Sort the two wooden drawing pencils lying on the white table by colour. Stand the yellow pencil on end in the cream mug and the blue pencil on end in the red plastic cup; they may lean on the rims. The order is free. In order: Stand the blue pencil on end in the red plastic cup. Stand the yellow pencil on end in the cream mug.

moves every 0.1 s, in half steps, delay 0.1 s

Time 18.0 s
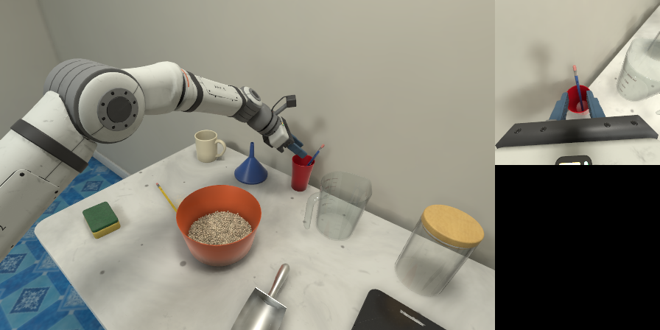C534 R541599424572568517513512402034e451530341

R425498488520504539500
R423502488518506539500
R421506487516508538500
R421510487516510538500
R419516487514512540500
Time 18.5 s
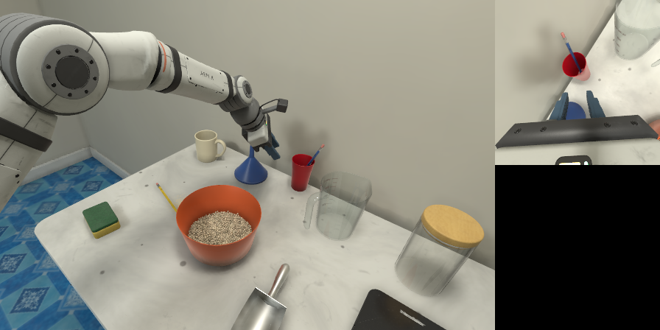C534 R520600420546584527499531405034e445515332

R417520487514512540500
R413522484512514539500
R412524483510516539500
R410526481508518539500
R408526481509520537500
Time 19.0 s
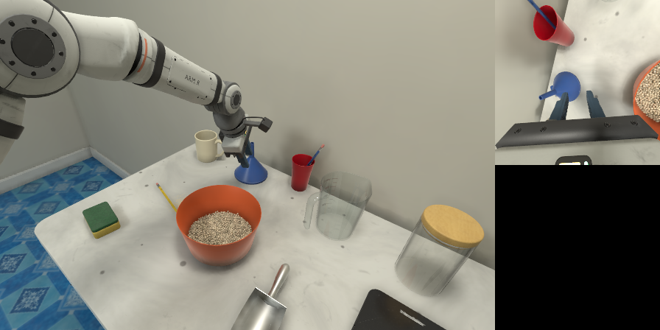C534 R501605416523592532477537410034e442509328

R404526480507522536500
R400526481503524533500
R398528481499524533500
R395528482497526532500
R396528480495526534500
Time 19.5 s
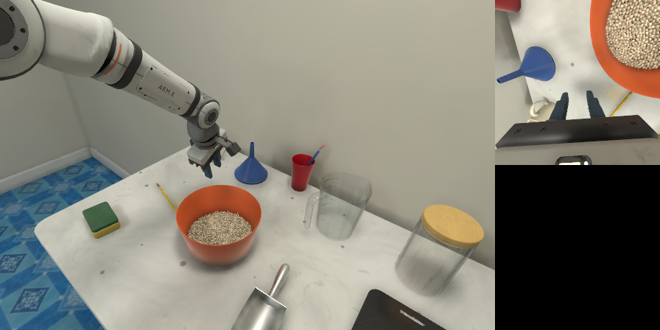C534 R476611411502595532450529419034e436504325

R396532478493528531500
R406538472491528531500
R417542468492526529500
R440544463493524525500
R461542463494522519500
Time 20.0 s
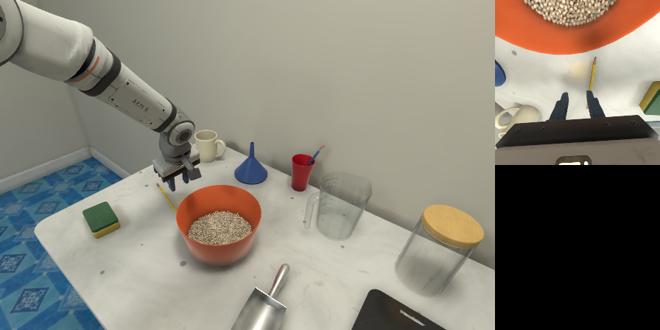C534 R452621405485595528427508433034e431502325

R480536471495514513500
R492528482498508508500
R498518491499504504500
R499510496
hold
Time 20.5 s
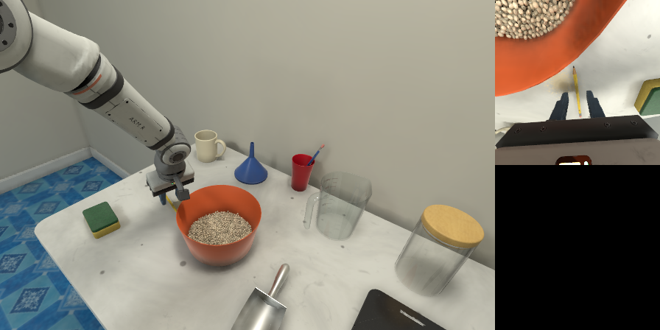C534 R448628399480594527420500440034e432504326

hold
hold
R500512502
R499522504
R499528504500498500500
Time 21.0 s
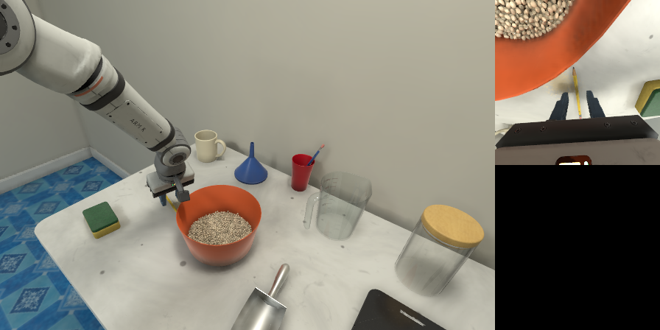C534 R448630399480594527420500440034e432504327

R500524502
R500518500
R500510500
R500504500
hold
